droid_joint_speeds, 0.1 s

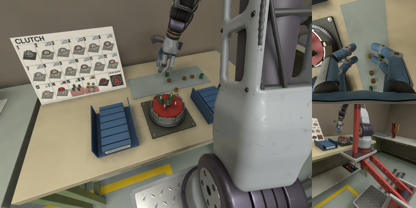R joints 12 28 103 18 51 -13, 828 -57 980, 4 24 -97, 98 -20 -1, 34, tips 18 -25 147, 18 25 147, -18 25 147, -18 -25 147. Torso joints 406. Base. Head -19 49. Camera 287 165 1374, 62 -21 -76, -32 -95 0

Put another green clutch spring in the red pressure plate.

[0.07, 0.54, -0.65, -0.08, 0.24, -0.37, 0.73, 0.000, 0.000, 0.000, 0.000, 0.000, 0.000, 0.000, 0.000, 0.000, 0.000, 0.000, 0.000, 0.000, 0.000, 0.000, 0.00, 0.00, 0.00]
